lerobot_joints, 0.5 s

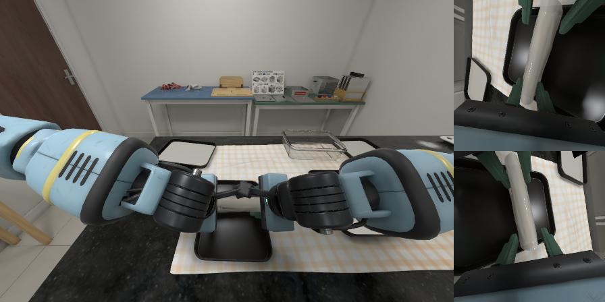R joints 127 39 -98 133 -124 71 6, 469 -75 48, 55 28 -79, 82 1 58, 47. L joints 137 23 -106 127 61 -76 19, 472 37 44, 57 -11 -81, -82 -1 -58, 26. Torso joints 379. Base. Head 0 35. Camera 212 0 398, 82 0 -57, 0 -100 0
{"right_j1.pos": 127.5, "right_j2.pos": 39.2, "right_j3.pos": -98.2, "right_j4.pos": 133.3, "right_j5.pos": -124.1, "right_j6.pos": 70.5, "right_j7.pos": 6.5, "right_grip.pos": 43, "left_j1.pos": 136.9, "left_j2.pos": 23.0, "left_j3.pos": -106.5, "left_j4.pos": 126.6, "left_j5.pos": 61.1, "left_j6.pos": -75.7, "left_j7.pos": 18.7, "left_grip.pos": 24, "t1.pos": 378.9, "forward.pos": 0.0, "left.pos": 0.0, "turn_left.pos": 0.0, "pan.pos": 0.1, "tilt.pos": 35.1}

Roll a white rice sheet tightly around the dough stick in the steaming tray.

{"right_j1.pos": 126.4, "right_j2.pos": 38.8, "right_j3.pos": -98.7, "right_j4.pos": 131.9, "right_j5.pos": -124.7, "right_j6.pos": 69.7, "right_j7.pos": 5.8, "right_grip.pos": 43, "left_j1.pos": 137.0, "left_j2.pos": 23.0, "left_j3.pos": -106.4, "left_j4.pos": 126.6, "left_j5.pos": 61.1, "left_j6.pos": -75.7, "left_j7.pos": 18.8, "left_grip.pos": 23, "t1.pos": 378.9, "forward.pos": 0.0, "left.pos": -0.2, "turn_left.pos": 0.0, "pan.pos": 0.1, "tilt.pos": 35.1}
